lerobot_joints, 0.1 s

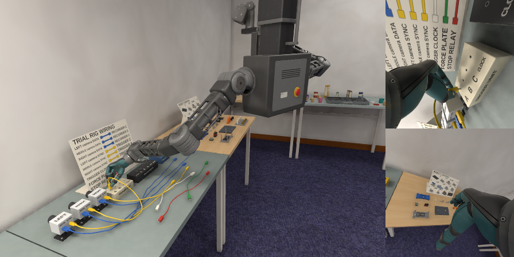R joints 111 89 -73 130 -90 91 -140, 400 -352 552, 0 0 -100, 100 0 0, 96, tips 15 -12 123, 21 106 124, 4 106 125, -13 107 122. L joints -5 52 -6 77 -6 -63 24, 396 733 75, -41 66 -63, -89 -45 10, 0, tips 17 -35 124, 16 -55 125, 7 -45 63, -10 -43 56. Torso joints 495. Base. Camera -694 1004 681, 77 -56 -30, -60 -80 -4
{"right_j1.pos": 110.6, "right_j2.pos": 89.2, "right_j3.pos": -72.7, "right_j4.pos": 129.7, "right_j5.pos": -89.5, "right_j6.pos": 90.9, "right_j7.pos": -139.5, "right_grip.pos": 100, "right_thumb_x.pos": 14.9, "right_thumb_y.pos": -12.1, "right_thumb_z.pos": 123.1, "right_index_x.pos": 21.1, "right_index_y.pos": 105.7, "right_index_z.pos": 124.2, "right_middle_x.pos": 3.9, "right_middle_y.pos": 106.3, "right_middle_z.pos": 125.3, "right_ring_x.pos": -12.5, "right_ring_y.pos": 106.7, "right_ring_z.pos": 121.6, "left_j1.pos": -4.6, "left_j2.pos": 51.7, "left_j3.pos": -6.0, "left_j4.pos": 76.6, "left_j5.pos": -5.6, "left_j6.pos": -62.6, "left_j7.pos": 24.2, "left_grip.pos": 0, "left_thumb_x.pos": 16.5, "left_thumb_y.pos": -34.8, "left_thumb_z.pos": 123.9, "left_index_x.pos": 16.1, "left_index_y.pos": -55.4, "left_index_z.pos": 125.3, "left_middle_x.pos": 6.7, "left_middle_y.pos": -45.1, "left_middle_z.pos": 63.2, "left_ring_x.pos": -9.9, "left_ring_y.pos": -43.0, "left_ring_z.pos": 56.2, "t1.pos": 495.2, "forward.pos": 0.0, "left.pos": 0.0, "turn_left.pos": 0.0}

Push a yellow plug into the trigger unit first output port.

{"right_j1.pos": 110.7, "right_j2.pos": 89.1, "right_j3.pos": -72.6, "right_j4.pos": 129.5, "right_j5.pos": -89.4, "right_j6.pos": 91.1, "right_j7.pos": -139.6, "right_grip.pos": 100, "right_thumb_x.pos": 14.9, "right_thumb_y.pos": -12.0, "right_thumb_z.pos": 123.1, "right_index_x.pos": 21.1, "right_index_y.pos": 105.6, "right_index_z.pos": 124.3, "right_middle_x.pos": 3.9, "right_middle_y.pos": 106.3, "right_middle_z.pos": 125.3, "right_ring_x.pos": -12.6, "right_ring_y.pos": 106.7, "right_ring_z.pos": 121.6, "left_j1.pos": -6.2, "left_j2.pos": 52.2, "left_j3.pos": -6.1, "left_j4.pos": 77.3, "left_j5.pos": -5.7, "left_j6.pos": -61.5, "left_j7.pos": 27.0, "left_grip.pos": 0, "left_thumb_x.pos": 22.6, "left_thumb_y.pos": -74.0, "left_thumb_z.pos": 103.0, "left_index_x.pos": 25.0, "left_index_y.pos": -17.0, "left_index_z.pos": 100.8, "left_middle_x.pos": 6.6, "left_middle_y.pos": -45.1, "left_middle_z.pos": 63.1, "left_ring_x.pos": -9.8, "left_ring_y.pos": -42.1, "left_ring_z.pos": 55.8, "t1.pos": 494.1, "forward.pos": 0.0, "left.pos": 0.0, "turn_left.pos": 0.0}
